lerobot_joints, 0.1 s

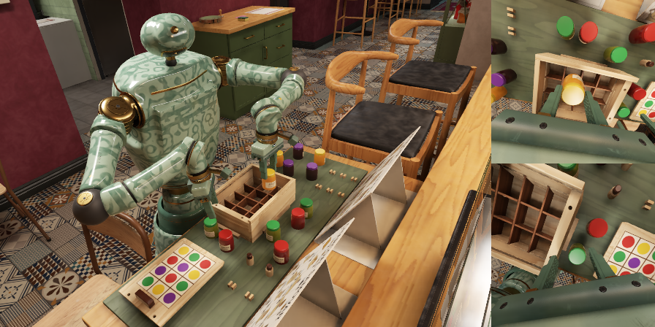R joints 65 52 -63 134 107 -116 -103, 393 -180 126, 13 12 -99, 59 -81 -2, 58. L joints 100 15 -89 95 125 -111 -64, 472 13 179, 0 0 -100, 0 -100 0, 41. Torso joints 270. Base. Camera 1014 -724 813, -55 63 -55, 78 62 -7
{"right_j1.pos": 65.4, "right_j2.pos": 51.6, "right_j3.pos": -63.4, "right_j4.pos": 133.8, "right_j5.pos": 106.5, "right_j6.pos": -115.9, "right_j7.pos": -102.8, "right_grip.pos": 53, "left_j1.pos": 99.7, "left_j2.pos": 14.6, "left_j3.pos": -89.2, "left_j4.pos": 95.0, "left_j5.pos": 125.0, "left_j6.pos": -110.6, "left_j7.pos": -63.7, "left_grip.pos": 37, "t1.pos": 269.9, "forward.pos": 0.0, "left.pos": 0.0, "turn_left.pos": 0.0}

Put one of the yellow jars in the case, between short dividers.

{"right_j1.pos": 58.1, "right_j2.pos": 56.1, "right_j3.pos": -60.1, "right_j4.pos": 136.3, "right_j5.pos": 100.2, "right_j6.pos": -110.8, "right_j7.pos": -115.2, "right_grip.pos": 53, "left_j1.pos": 99.6, "left_j2.pos": 14.7, "left_j3.pos": -89.2, "left_j4.pos": 95.1, "left_j5.pos": 124.9, "left_j6.pos": -110.5, "left_j7.pos": -63.6, "left_grip.pos": 28, "t1.pos": 269.9, "forward.pos": -0.1, "left.pos": -0.2, "turn_left.pos": 0.0}
